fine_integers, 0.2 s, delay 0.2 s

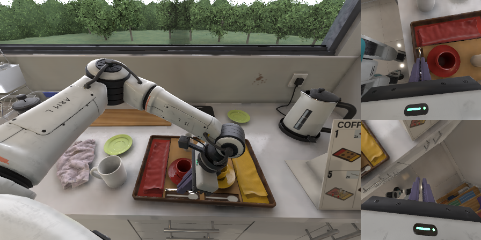R 326 -302 148, 14 -5 -99, -31 -95 0, 10. L 347 130 58, -16 38 -91, 92 39 0, 3. Base. Head 26 39. Camera 147 37 526, 70 34 -63, 44 -90 0
32560,-30210,14845,30713,-4846,2291,1000,34712,12984,5836,-15276,-23084,-3254,348,0,0,0,4511,6802

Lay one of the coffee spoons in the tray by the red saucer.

32558,-30208,14844,30713,-4846,2288,1000,34637,12834,4787,-15281,-23083,-3256,363,0,1,-5,4509,6803
